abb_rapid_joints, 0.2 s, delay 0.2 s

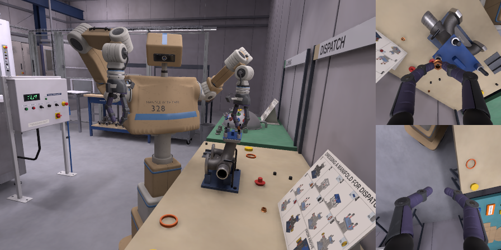R joints 152 29 -138 99 -74 48 114, 375 -320 352, 0 0 -100, 86 51 0, 24, tips 0 -20 145, 0 20 146. L joints 134 16 -125 86 -73 42 157, 426 215 304, 0 -1 -100, -100 -6 0, 12, tips 0 14 146, 0 -15 147. Torso joints 567. Base. Camera 1221 -461 523, -87 45 -22, 45 89 4
T_ROB_R: MoveAbsJ [152.0,29.2,-138.1,98.8,-73.5,48.2,113.5], vmax, fine, tool0;
T_ROB_R: g_MoveTo 23.7;
T_ROB_R: Set_thumb [0.0,-20.2,145.3];
T_ROB_R: Set_index [0.0,20.1,146.3];
T_ROB_L: MoveAbsJ [134.0,16.3,-124.5,86.5,-72.9,42.5,157.1], vmax, fine, tool0;
T_ROB_L: g_MoveTo 12.5;
T_ROB_L: Set_thumb [0.0,14.1,145.9];
T_ROB_L: Set_index [0.0,-15.0,146.5];
Set_torso [567.1];
Set_base [0.0,0.0,0.0];

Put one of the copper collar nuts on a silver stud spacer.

T_ROB_R: g_MoveTo 23.9;
T_ROB_R: Set_thumb [0.0,-20.2,145.4];
T_ROB_R: Set_index [0.0,20.4,146.3];
T_ROB_L: MoveAbsJ [131.9,17.5,-123.7,88.5,-71.8,39.5,158.9], vmax, fine, tool0;
T_ROB_L: g_MoveTo 0.2;
T_ROB_L: Set_thumb [0.0,8.4,143.3];
T_ROB_L: Set_index [0.0,-5.9,142.8];
Set_base [0.0,-0.1,0.0];
